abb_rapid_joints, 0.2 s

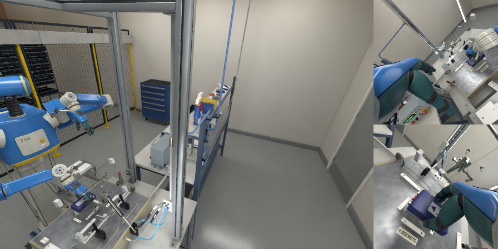R joints 59 39 -66 101 -145 75 -110, 600 -41 1047, 0 0 -100, 100 8 0, 58, tips 15 11 125, 21 84 125, 4 85 125. L joints 75 77 -30 140 87 -102 77, 412 171 1352, 1 0 -100, -100 0 -1, 96, tips 15 12 123, 21 -106 124, 4 -106 125. Torso joints 781. Base. Camera 1418 -423 1930, -37 81 -45, 90 44 5
T_ROB_R: MoveAbsJ [59.1,39.2,-65.7,101.0,-145.3,74.7,-109.9], vmax, fine, tool0;
T_ROB_R: g_MoveTo 58.1;
T_ROB_R: Set_thumb [15.1,11.3,124.6];
T_ROB_R: Set_index [20.9,84.1,125.4];
T_ROB_R: Set_middle [4.4,84.5,125.1];
T_ROB_L: MoveAbsJ [75.0,77.3,-30.2,139.8,87.2,-101.9,77.1], vmax, fine, tool0;
T_ROB_L: g_MoveTo 96.0;
T_ROB_L: Set_thumb [15.1,12.0,123.1];
T_ROB_L: Set_index [21.2,-105.7,124.2];
T_ROB_L: Set_middle [4.1,-106.2,125.3];
Set_torso [780.8];
Set_base [0.0,0.0,0.0];

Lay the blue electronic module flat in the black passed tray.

T_ROB_R: MoveAbsJ [60.7,41.4,-63.9,109.4,-143.1,81.6,-107.1], vmax, fine, tool0;
T_ROB_R: g_MoveTo 43.5;
T_ROB_R: Set_thumb [17.9,47.7,115.6];
T_ROB_R: Set_index [20.2,59.3,121.5];
T_ROB_R: Set_middle [4.0,70.1,122.2];
T_ROB_L: MoveAbsJ [78.3,80.2,-30.6,143.5,92.3,-100.9,80.8], vmax, fine, tool0;
Set_torso [779.9];
